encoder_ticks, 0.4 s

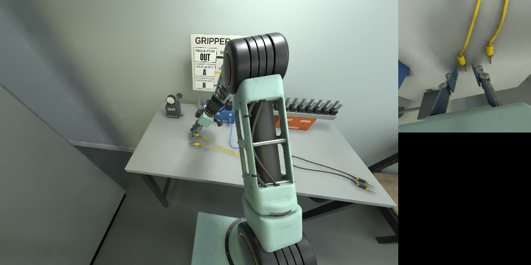R joints -22 38 -11 101 51 48 -116, 516 260 28, -1 49 -87, -100 -4 0, 44. Torso joints 322. Base. Camera -2 147 607, 67 10 -74, 14 -99 0
1794,2483,1925,3193,2630,2589,731,44,322,0,0,2048

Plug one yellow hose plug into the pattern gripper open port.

1831,2481,1924,3203,2625,2601,698,44,322,0,0,2048
